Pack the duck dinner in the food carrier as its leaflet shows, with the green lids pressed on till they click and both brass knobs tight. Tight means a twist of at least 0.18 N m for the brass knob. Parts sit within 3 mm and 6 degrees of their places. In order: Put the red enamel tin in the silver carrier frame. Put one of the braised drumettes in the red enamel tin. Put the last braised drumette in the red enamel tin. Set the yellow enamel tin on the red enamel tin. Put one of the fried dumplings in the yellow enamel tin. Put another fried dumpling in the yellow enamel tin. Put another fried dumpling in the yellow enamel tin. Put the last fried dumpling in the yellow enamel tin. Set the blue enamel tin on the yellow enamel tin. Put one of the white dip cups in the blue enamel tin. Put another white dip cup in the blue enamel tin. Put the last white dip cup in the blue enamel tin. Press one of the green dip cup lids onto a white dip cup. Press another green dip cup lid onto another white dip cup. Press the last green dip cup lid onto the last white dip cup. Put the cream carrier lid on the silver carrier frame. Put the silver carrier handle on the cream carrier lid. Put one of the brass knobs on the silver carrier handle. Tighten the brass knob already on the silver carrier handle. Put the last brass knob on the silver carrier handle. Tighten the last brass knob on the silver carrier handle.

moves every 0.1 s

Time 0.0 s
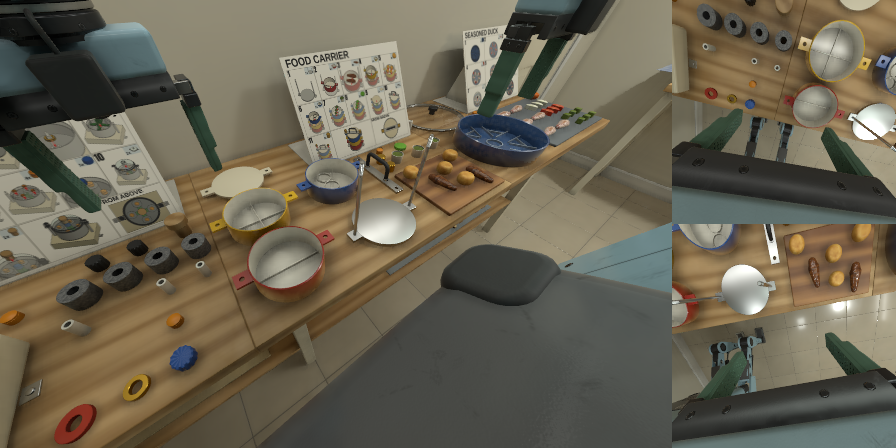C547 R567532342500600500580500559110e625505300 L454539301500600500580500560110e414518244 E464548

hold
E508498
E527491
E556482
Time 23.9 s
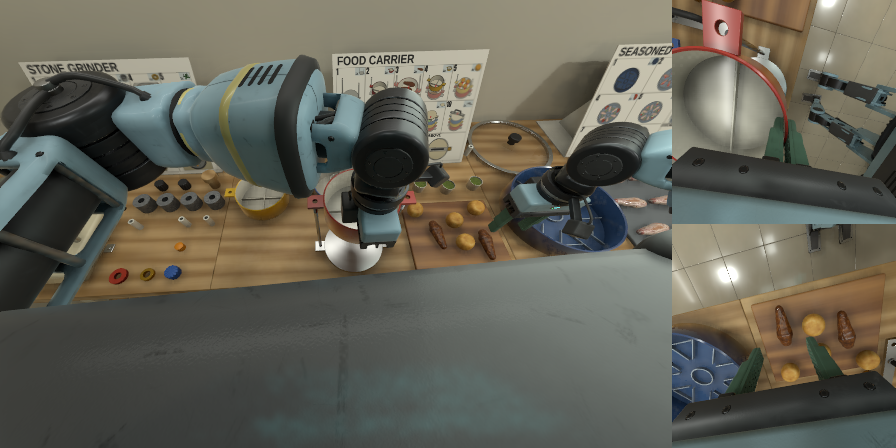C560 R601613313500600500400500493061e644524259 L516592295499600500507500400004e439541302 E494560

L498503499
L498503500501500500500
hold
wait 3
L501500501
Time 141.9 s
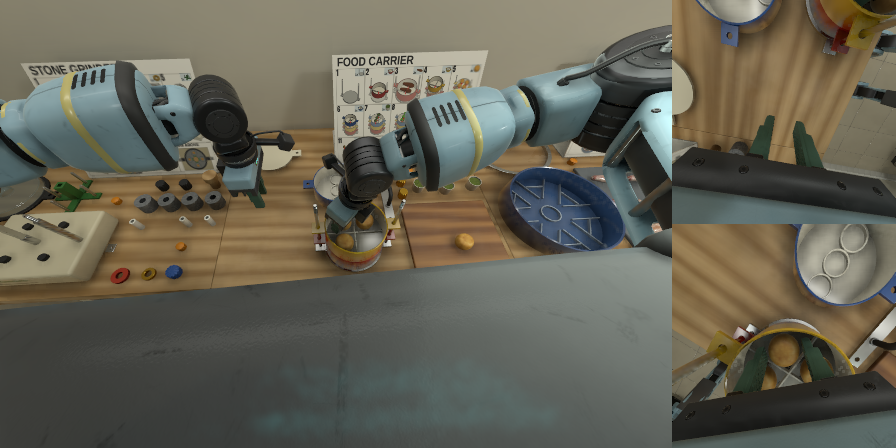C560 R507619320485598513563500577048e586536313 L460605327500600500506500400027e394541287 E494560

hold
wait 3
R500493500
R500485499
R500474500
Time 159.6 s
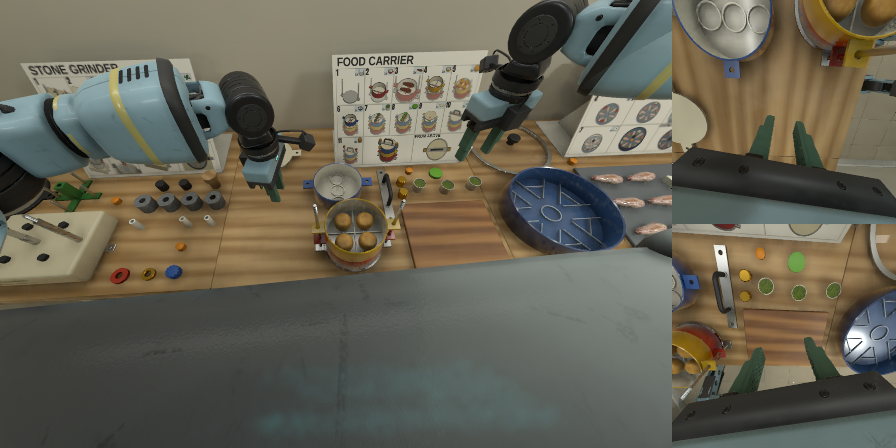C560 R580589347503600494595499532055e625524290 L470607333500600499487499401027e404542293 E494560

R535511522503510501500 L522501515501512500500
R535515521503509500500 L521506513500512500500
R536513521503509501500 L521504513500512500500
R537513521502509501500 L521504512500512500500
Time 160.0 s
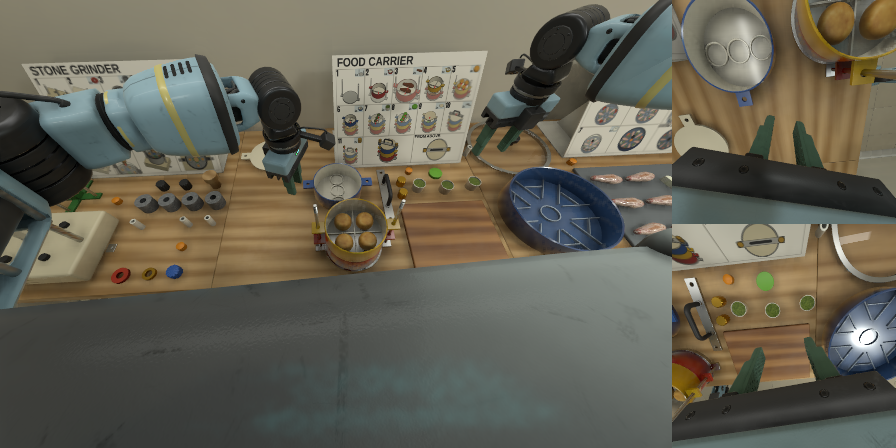C560 R595595357501600498598499518055e627529289 L479608339500600500469500405027e415544297 E494560

R536515520502509501500e498506503 L521505511500512500500
R527522517502507500500 L521509508501509499500
R518529512502505500500 L521513506501506499500
R509537506 L522518503500503500500
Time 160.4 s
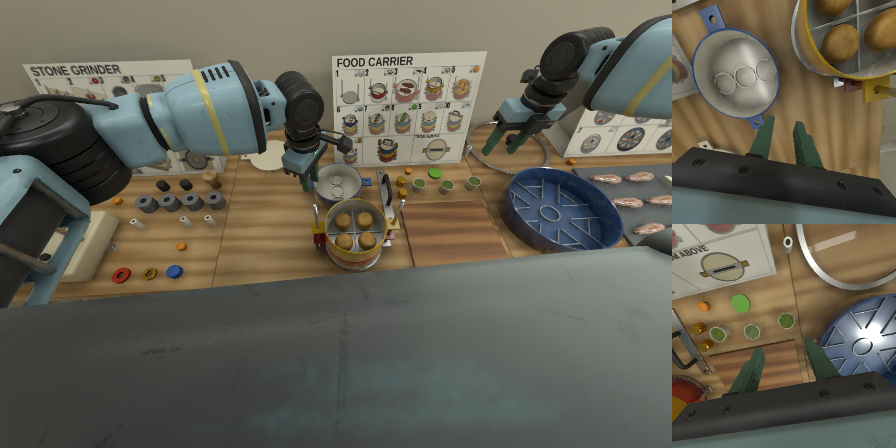C560 R607605364500600500600500507055e625533291 L488612343500600500456500410027e425547300 E494560

R504538503 L521518502
R500532501 L517515501
R499521500 L511511501e511503502
R499510500e498502503 L506505500
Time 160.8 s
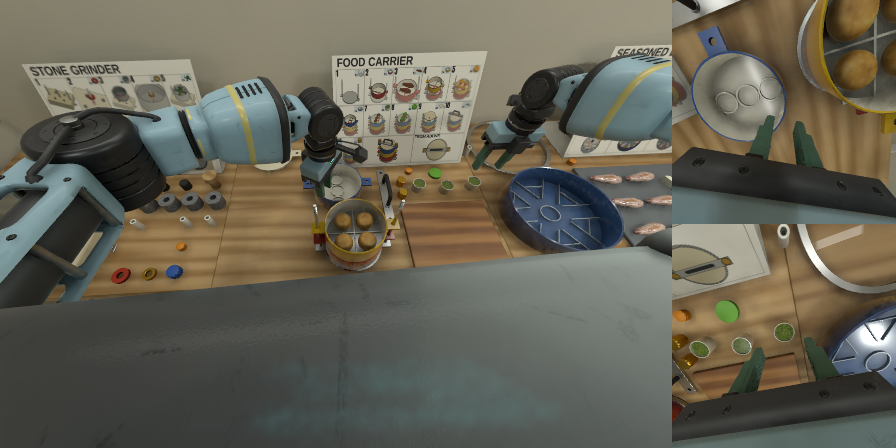C560 R608618365500600500600500507055e624539293 L495618344500600500455500411027e432550301 E494560

R500504499
hold
R500501499 L499501500
hold
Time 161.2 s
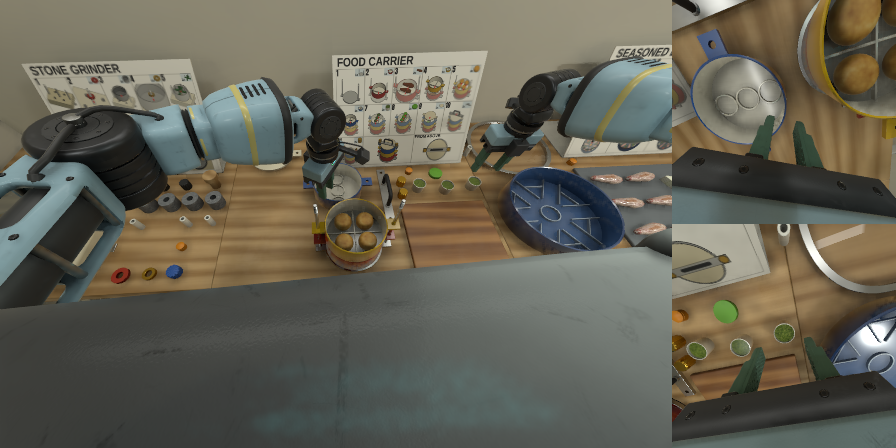C560 R608619364500600501600500507055e624539293 L496619343500600500455500411027e433550301 E494560

hold
L500505500
L500511500
L500518499
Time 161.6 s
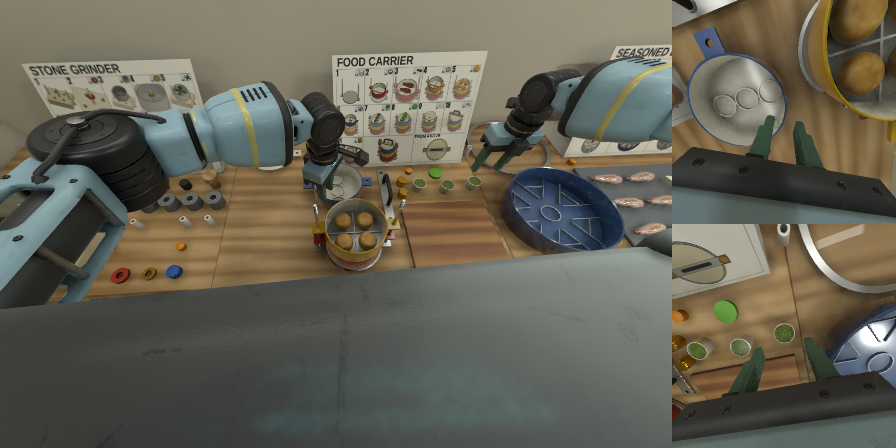C560 R608619364500600501600500507055e624539293 L496621343500600500455500411027e433551301 E494560

L501522499
L501525499
L500524500
L500520500
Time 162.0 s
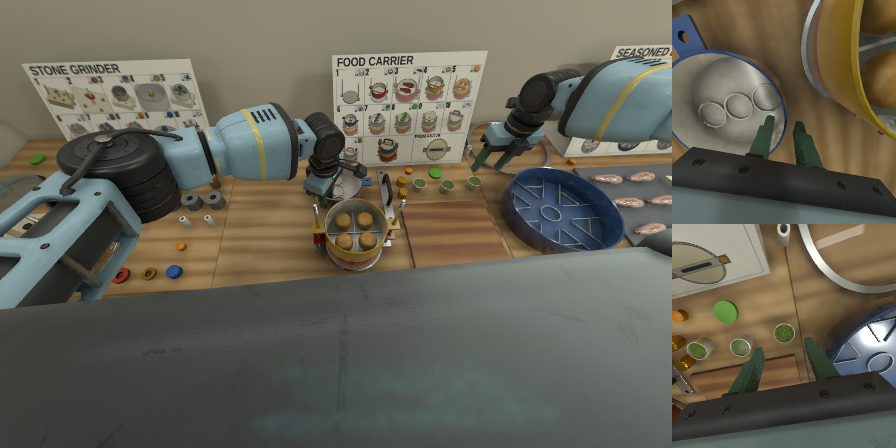C560 R608619364500600501600500507055e624539293 L496630343500600500455500410027e435557300 E494560

L501514501
L501507501
L500502500
hold
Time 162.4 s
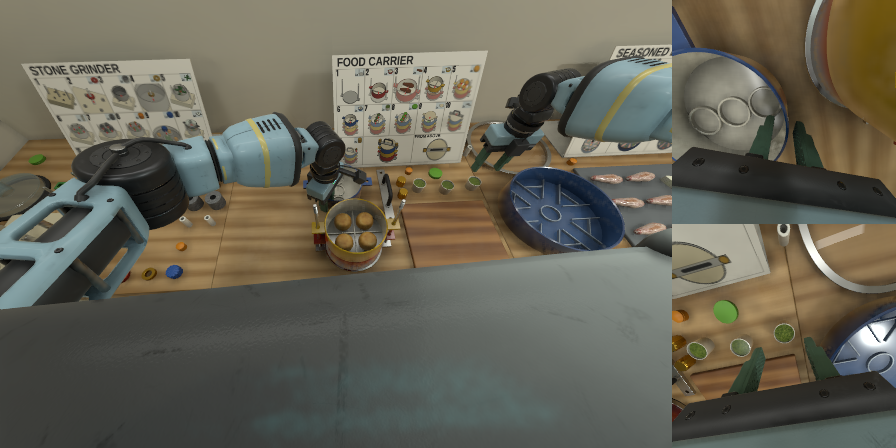C560 R608619364500600501600500507055e624539293 L496635343500600500455500411027e436559300 E494560

hold
L500500500500500500473
hold
hold
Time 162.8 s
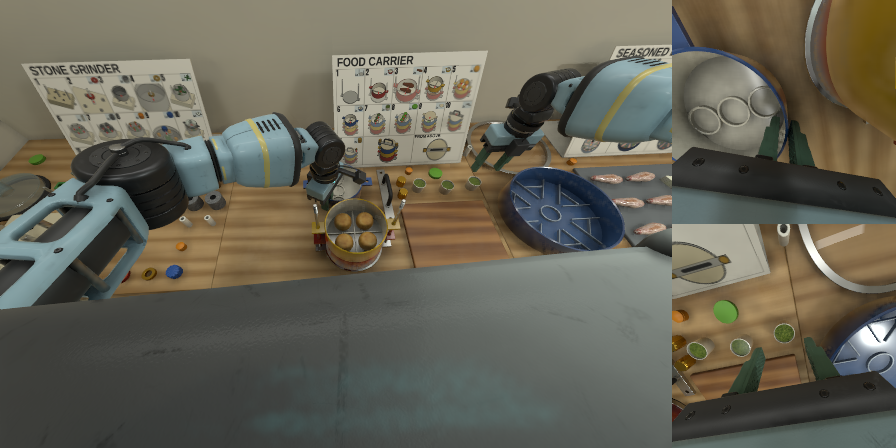C560 R608619364500600501600500507055e624539293 L496635343500600500455500411007e436559300 E494560

hold
hold
hold
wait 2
L500495500
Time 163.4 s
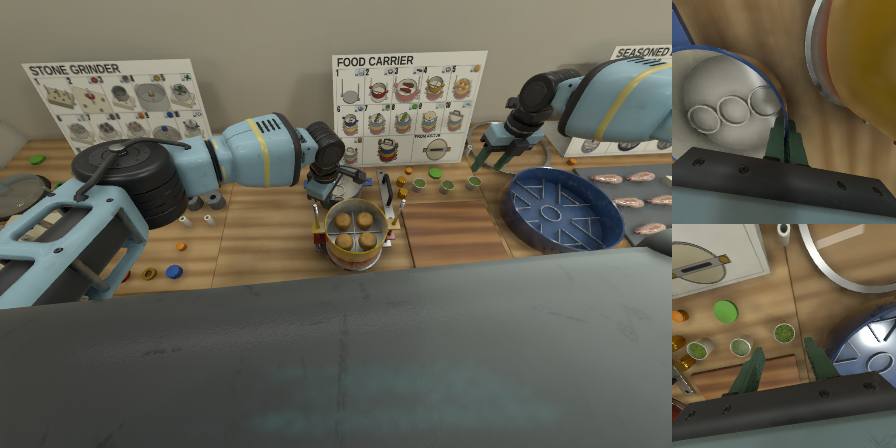C560 R608619364500600501600500507055e624539293 L496635343500600500456500410004e436559300 E494560

L499488501
L499477502
L499469501e493481503
L501466500e494479503
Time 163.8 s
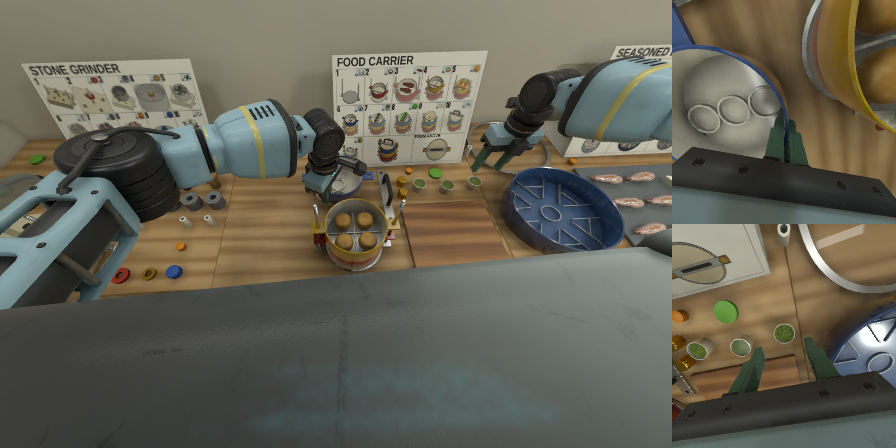C560 R608619364500600501600500507055e624539293 L496626344500600500455500411004e434554300 E494560

L503466499e496480503
L504466497e497481502
L505465494
L508465493501499500500
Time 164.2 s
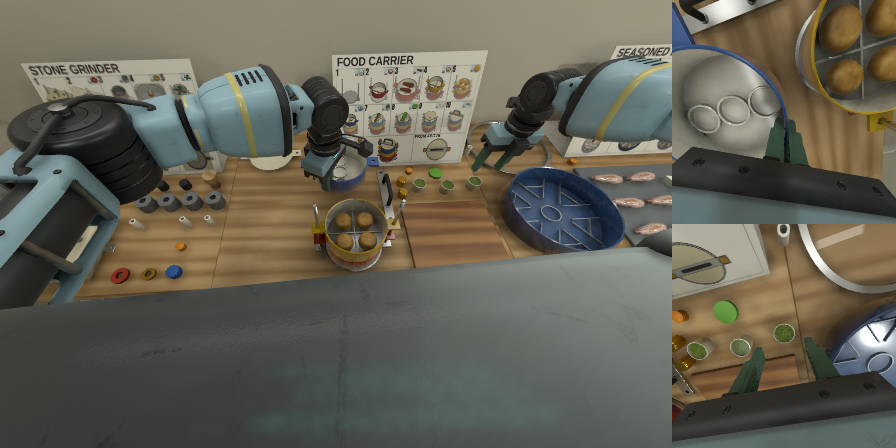C560 R608618364500600501600500507055e624539293 L497613343500600500455500411004e433546301 E494560

L509466492500499500500
L510466494
L510467496
L509468495e505481500
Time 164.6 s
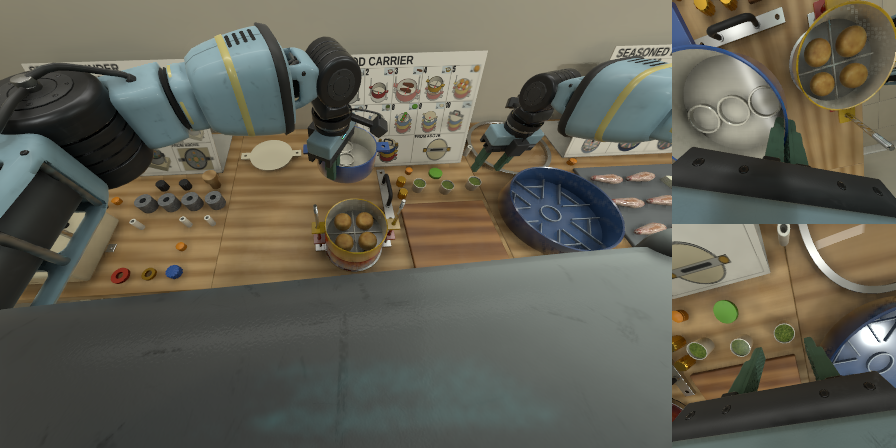C560 R608619364500600501600500507055e624539293 L501599340500600500456500410004e434539302 E494560

L508471493501499499500e503482500
L506479485e498487499
L504488478500500500500e494492499
L504494473
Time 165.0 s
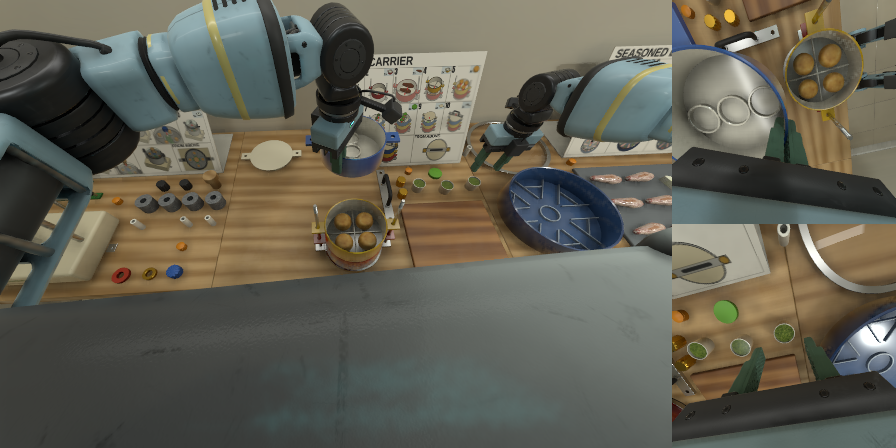C560 R608619365500600501600500507055e624539293 L504588334500600500457500410004e434533301 E494560

L504498469
L503497468
L501498467
L501499467
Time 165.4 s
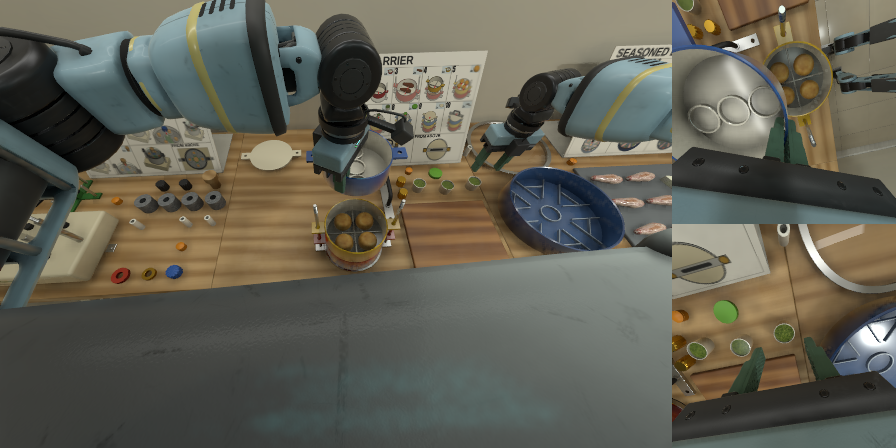C560 R608619364500600501600500507055e624539293 L505587320500600500457500410004e430533301 E494560

L501499467e495495499
L502500467
L503503467
L502507470
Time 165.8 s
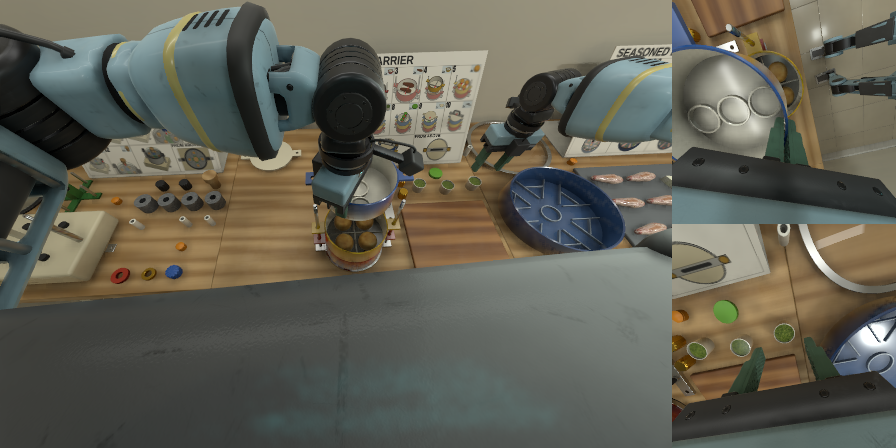C560 R608619364500600501600500507055e624539293 L506587305500600500457500410004e429532301 E494560

L500511475
L500512485
L501511494
L501507499
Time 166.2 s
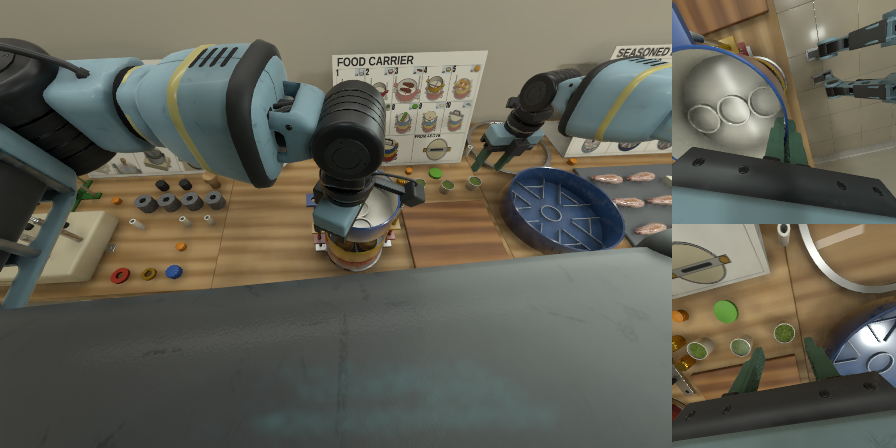C560 R608618364500600501600500507055e624539293 L506592298500600500457500410004e429534301 E494560

hold
hold
hold
hold
L501500500501499500500
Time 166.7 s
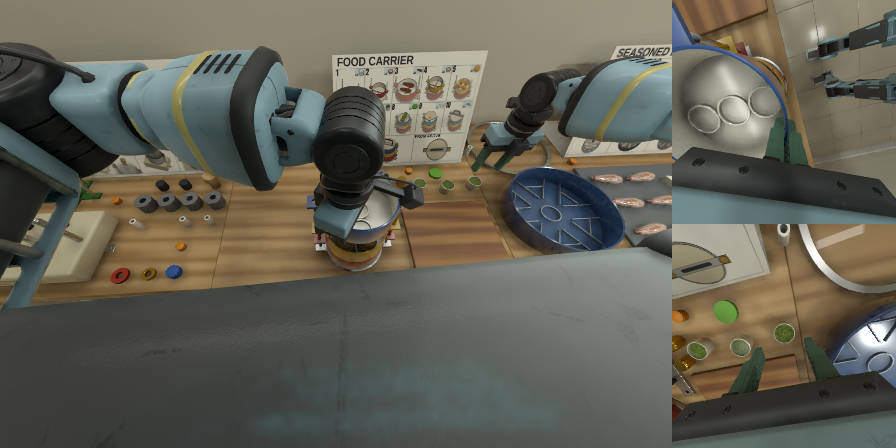C560 R608619364500600501600500507055e624539293 L506593298500600500457500410004e429535301 E494560

L501502499
L500503499
L499504499
L499504499
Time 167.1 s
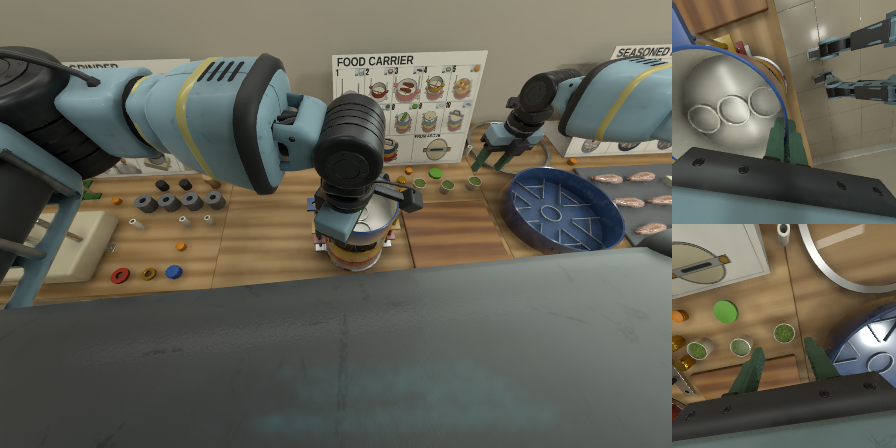C560 R608619364500600501600500507055e624539293 L506595298500600500458500409004e430536301 E494560

L500504500
L500504500
L500505500
L500504500
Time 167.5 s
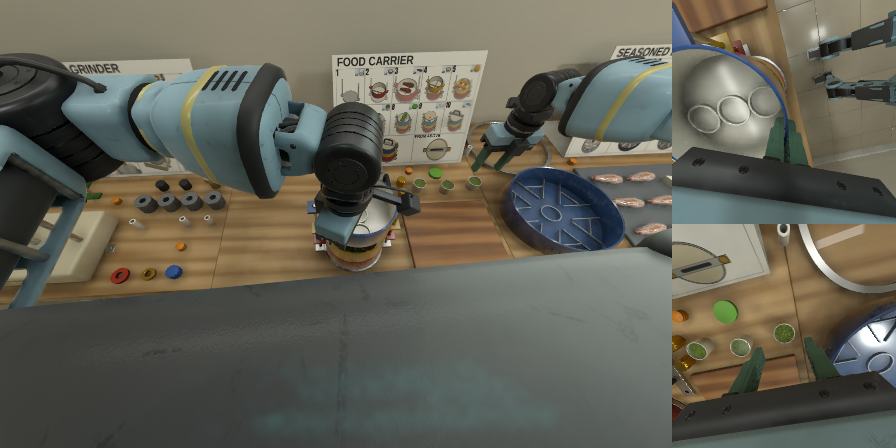C560 R608619364500600501600500507055e624539293 L506597298500600500458500409004e430537301 E494560

L500505500
L501505500
L501504500
L500502500
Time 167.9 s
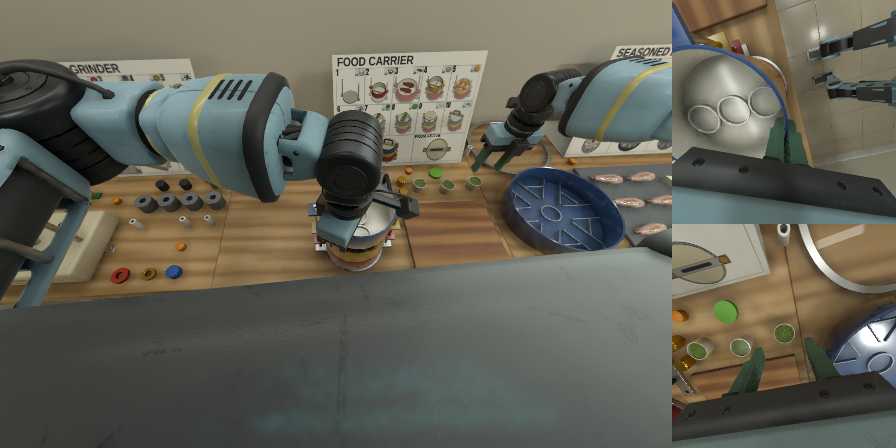C560 R608619364500600501600500507055e624539293 L507599298500600500458500409004e430538301 E494560

hold
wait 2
L500500500
L500502500
L500504501e500499500
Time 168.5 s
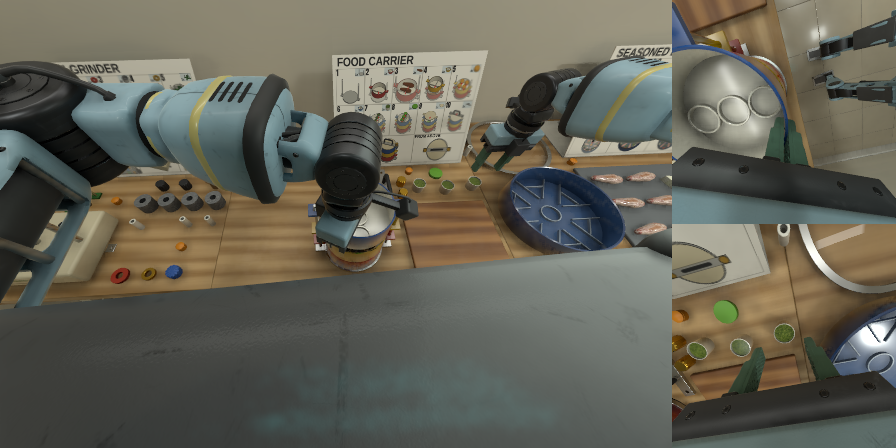C560 R608619364500600501600500507055e624539293 L506600298500600500458500409004e430539301 E494560

L500504501e500499500
L500504501e500501500
L501505500e500503500
L501506500e500503500
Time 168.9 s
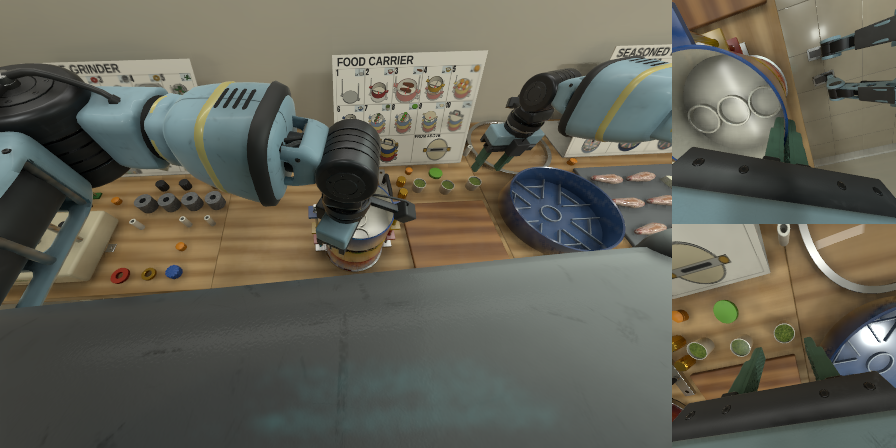C560 R608619364500600501600500507055e624539293 L507602298500600500458500409004e430539301 E494560

L500505501
L500505501
L500504500
L500503499
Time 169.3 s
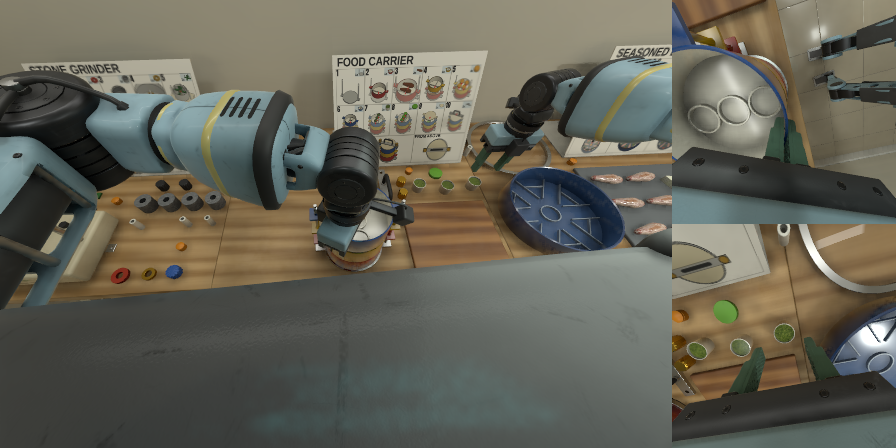C560 R608619364500600501600500507055e624539293 L507604298500600500458500409004e430541301 E494560

L500503499
L500503499
L500503500
L500502500
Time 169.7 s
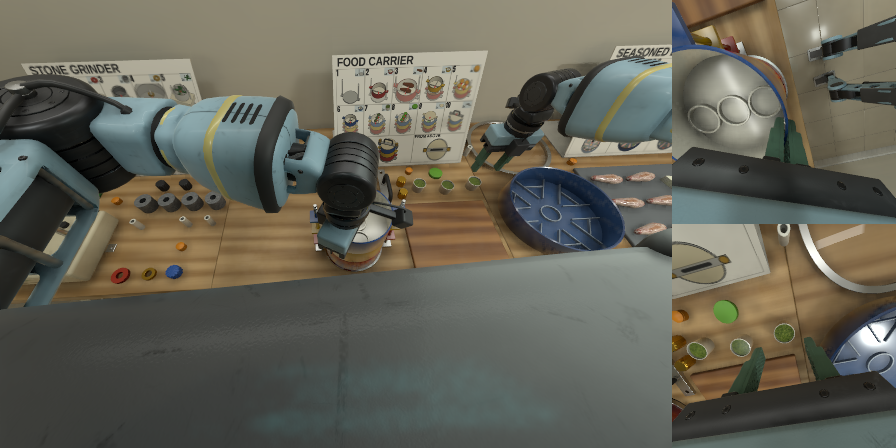C560 R608619364500600501600500507055e624539293 L507606298500600500458500409004e430541301 E494560

L500503500
L500499500
hold
hold
hold
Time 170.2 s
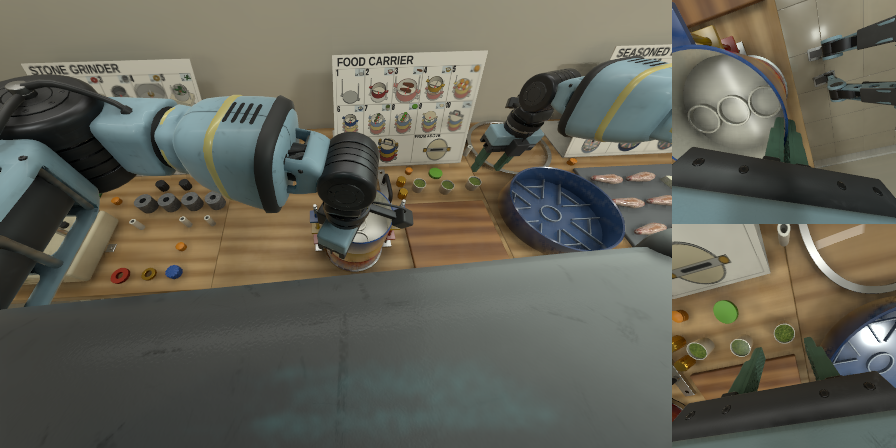C560 R608619364500600501600500507055e624539293 L507606298500600500458500409004e430541301 E494560

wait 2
L500500501
L500500501500500500524
L499500501
hold
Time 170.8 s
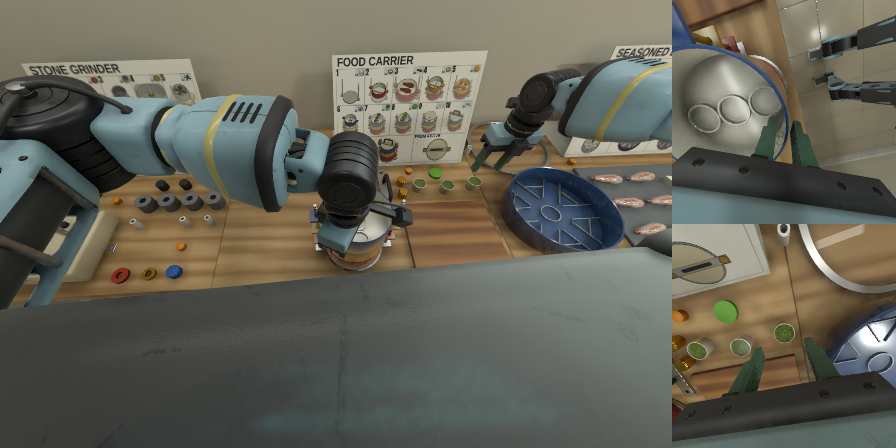C560 R608619364500600501600500507055e624539293 L507606298500600500458500409027e430541301 E494560

hold
hold
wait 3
L500494500
L500485501
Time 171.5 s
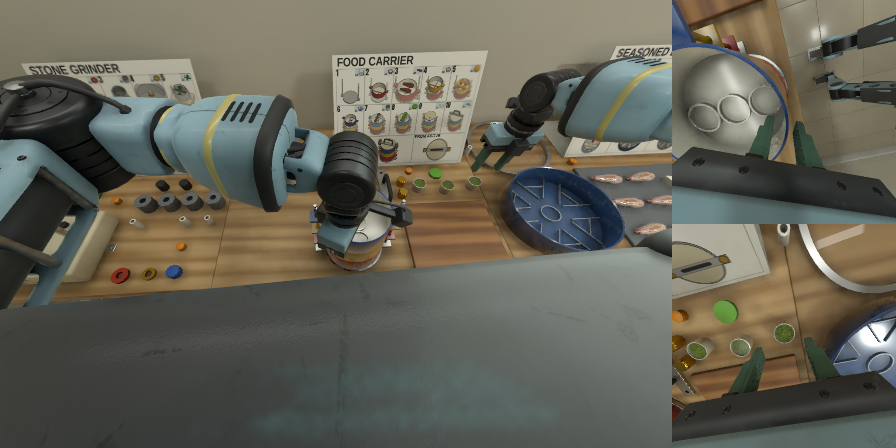C560 R608619364500600501600500507055e624539293 L506605298500600500458500409028e430541301 E494560

L499475501
L499468500
L499463500
L497464501500499500500
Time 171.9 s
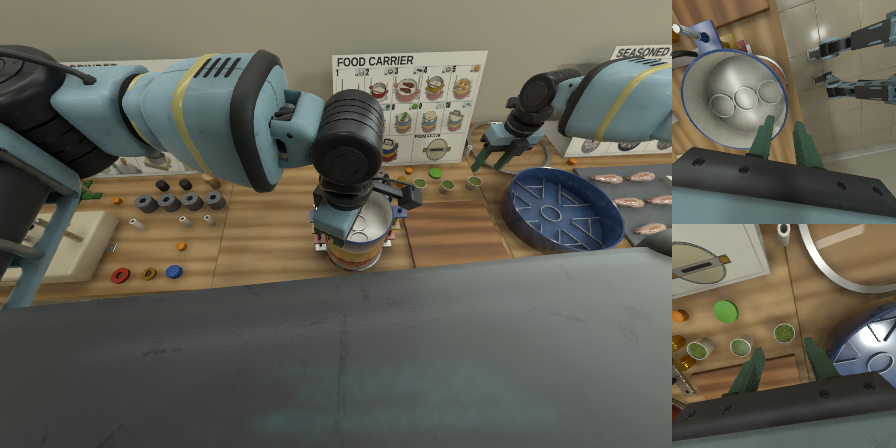C560 R608619364500600501600500507055e624539293 L506594298500600500458500409028e429534301 E494560

L489472502500497500500
L479481503500494500500e479487495
L469490505499492500500e470492492
L463496507499491500500
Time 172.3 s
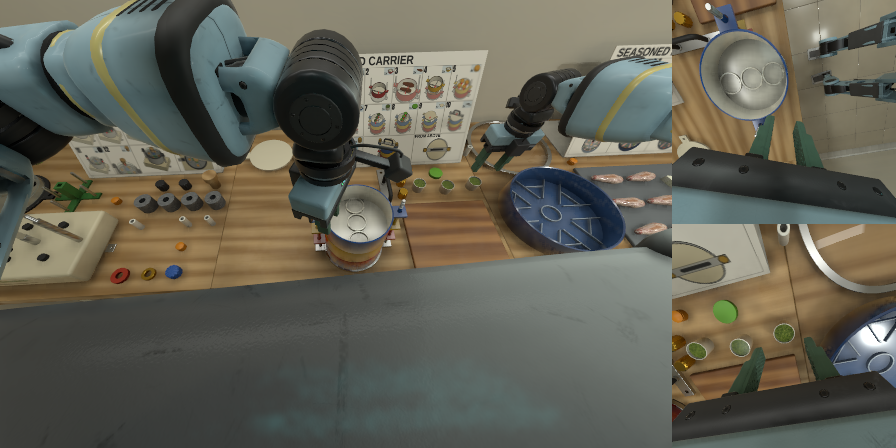C560 R608619364500600501600500507055e624539293 L498583300500600500465500406028e420529299 E494560

L461499507500490500500
L461501508500490500500
L461500509500490500500
L460501509500490500500
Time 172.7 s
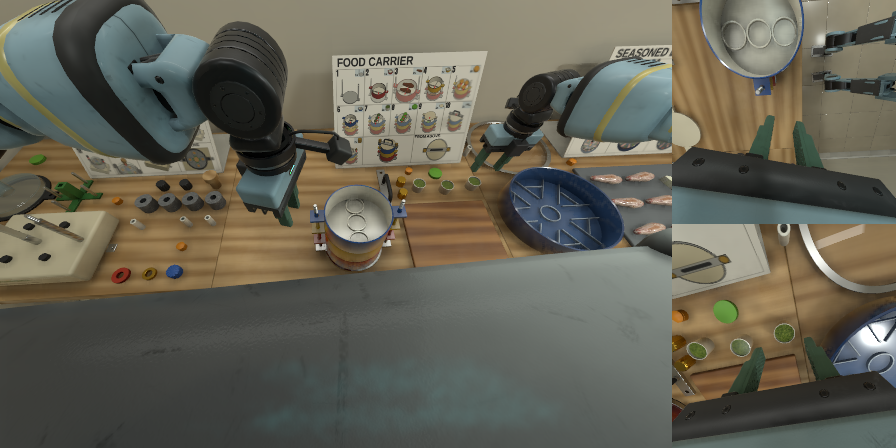C560 R608619365500600501600500507055e624539293 L483583303501600500477500403028e404530293 E494560

L462504511500490500500
L464507514500489501500e473502483
L466510517500489501500
L467512518500489500500
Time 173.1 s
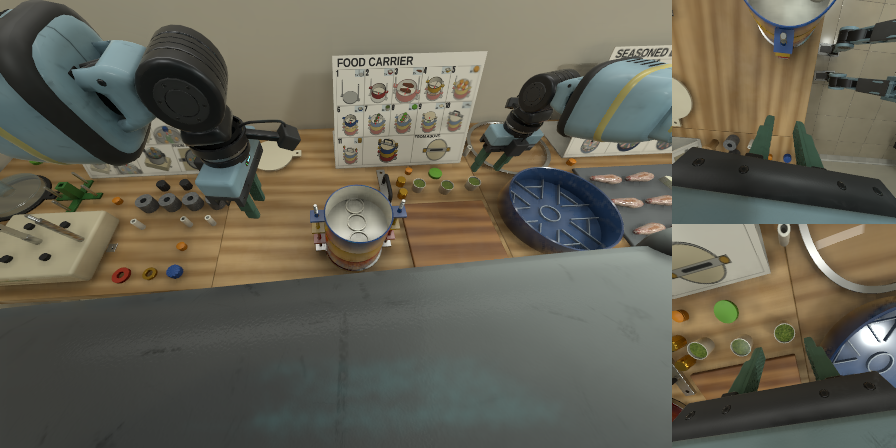C560 R608619365500600501600500507055e624539293 L465585309500600500495500400028e391532285 E494560

L468515517500490500500
L470514516500491500500
L478509513500493500500
L485505509500495500500
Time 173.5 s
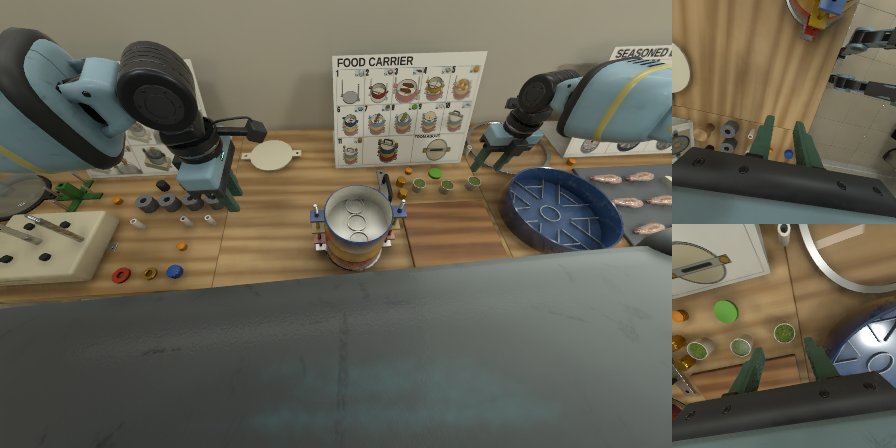C560 R608619365500600501600500507055e624539293 L453591315501600500508500400028e384536279 E494560

L493502504
L498501501
hold
hold
R500503500
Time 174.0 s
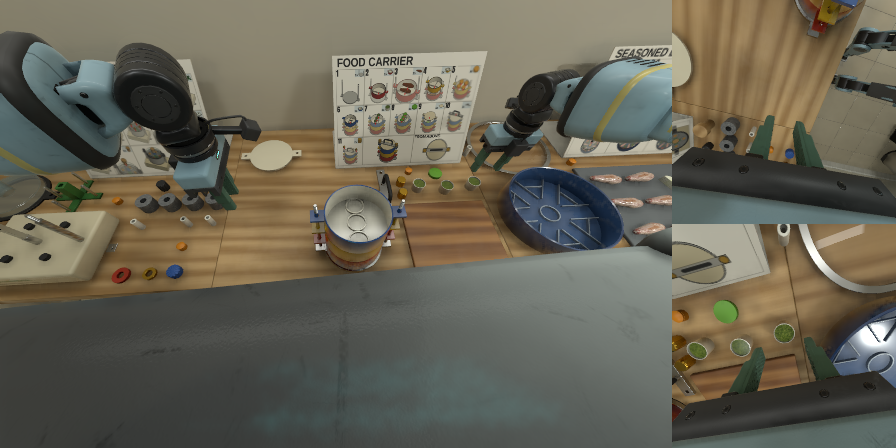C560 R608619365500600501600500507055e624539293 L451592317501600500510500401028e383537278 E494560

R500507500
R499512500
R499516500
R499519500
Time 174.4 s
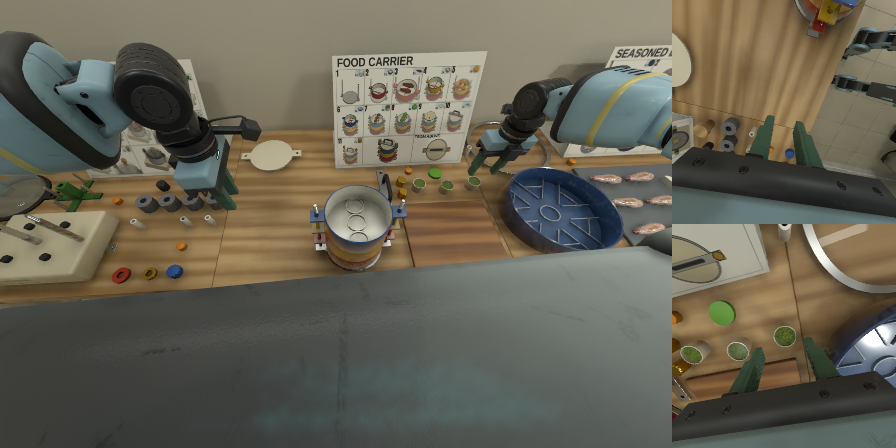C560 R608624365500600501600500507055e623541294 L451592317501600500510500401028e383537278 E494560

R499520500
R500521501
R500519501
R499514500
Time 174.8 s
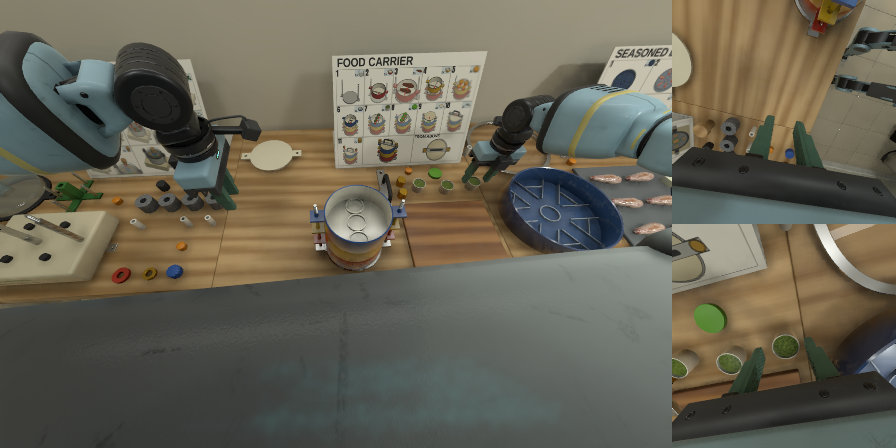C560 R608632365500600500600500507055e621546295 L451592317501600500510500401028e383537278 E494560

R499509499
R499505499
hold
hold
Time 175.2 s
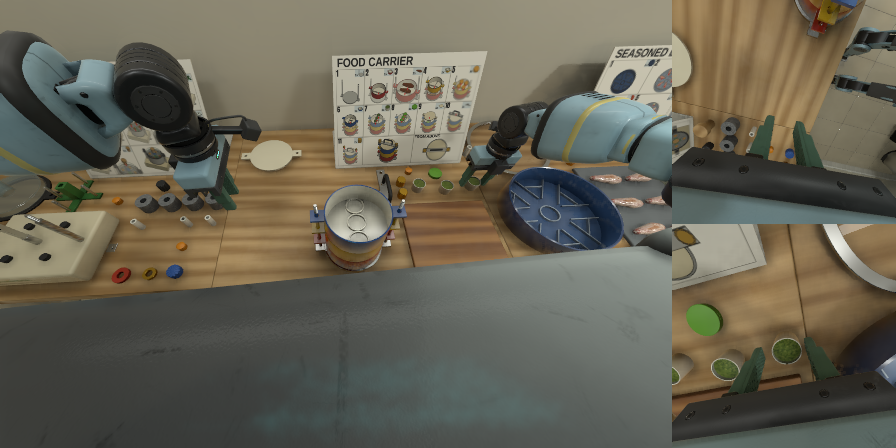C560 R607635365500600501600500507055e620547296 L451592317501600500510500401028e383537279 E494560

R500500500500500500496
hold
R500500500500500500496
hold
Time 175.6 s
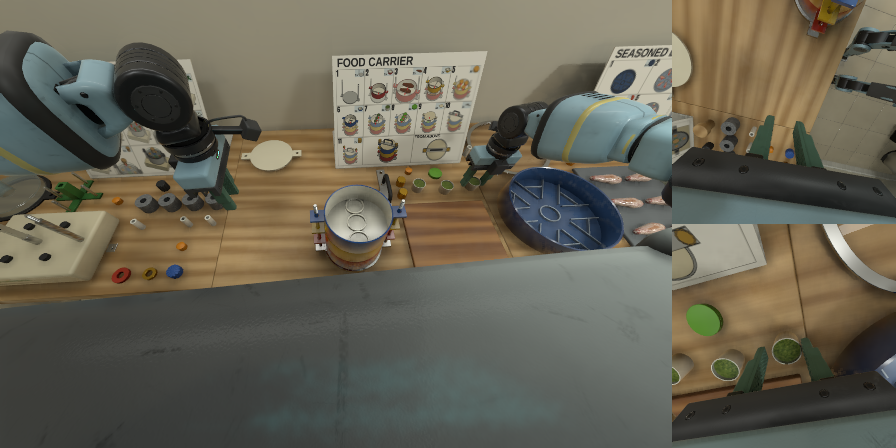C560 R607635365500600501600500507047e620547296 L451592317501600500510500401028e383537278 E494560

R500500500500500500496
hold
R500500500500500500496
hold
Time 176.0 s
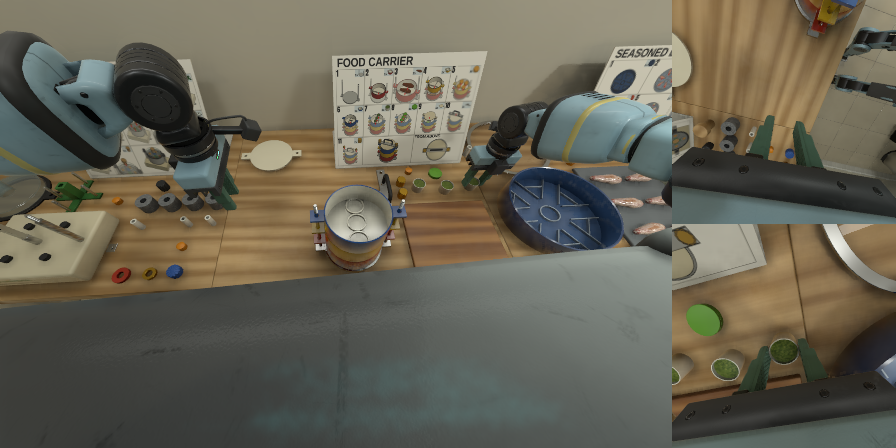C560 R607635365500600501600500507039e620547296 L451592317501600500510500401028e383537278 E494560

R500500500500500500496
hold
R500499500500500500496
hold
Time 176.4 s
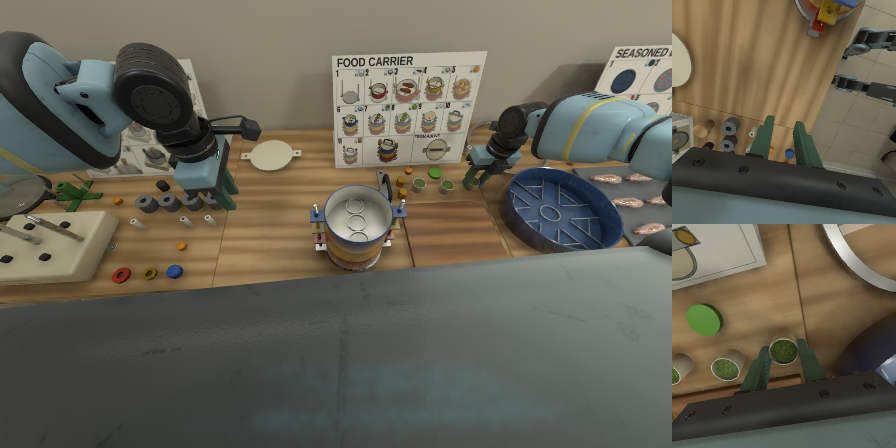C560 R607635365500600501600500507037e620547296 L451592317501600500510500401028e383537278 E494560

hold
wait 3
R500495501
R501488501
R501479500
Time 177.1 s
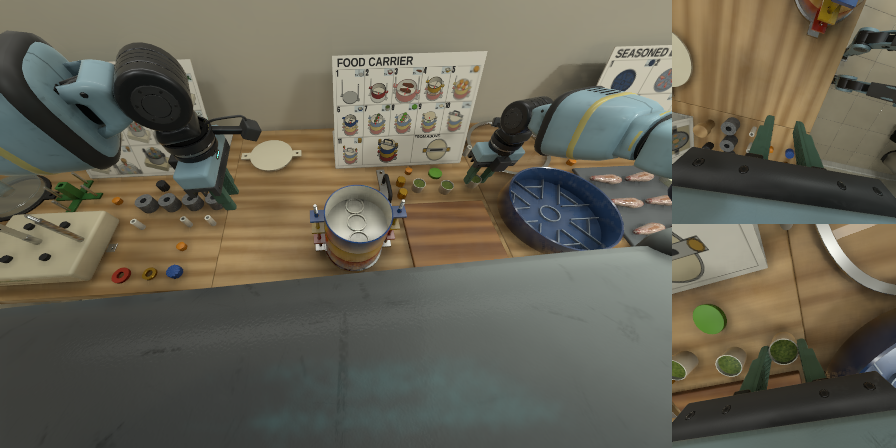C560 R608631365500600501600500507037e621546295 L451592317501600500510500401028e383537278 E494560

R499474499e506485497
R493472498e505483497
R486474496
R478477494
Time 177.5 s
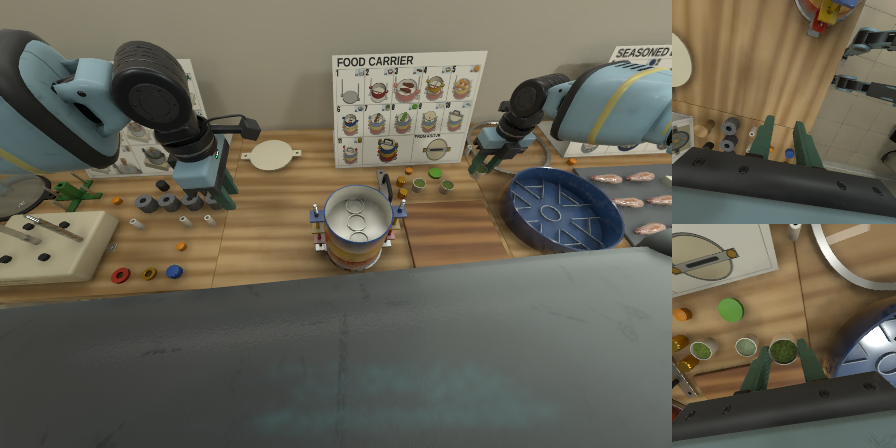C560 R604620364500600501600500507037e623539293 L451591317501600500510500401028e383536278 E494560

R472482491
R470482490
R470482490
R470483490e497488502
